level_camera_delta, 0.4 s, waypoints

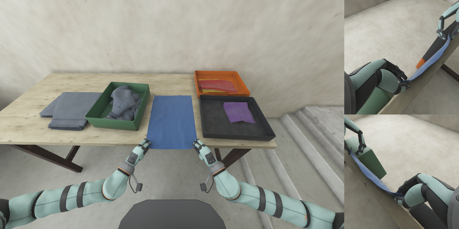R 108 510 237, -35 58 73, -26 -81 53, 2, tips 13 32 103, 18 45 104, 4 48 105. L -112 511 236, 36 59 72, -26 81 -53, 7, tips 13 -30 104, 18 -49 105, 4 -50 105. Base. Head 0 40. Camera 1323, 0 77 64, 100 0 0

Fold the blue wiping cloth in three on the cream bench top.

R500500500500500500502t500499501i500501501m500498500 L500500500500500500498t500499500i499502500m500502500
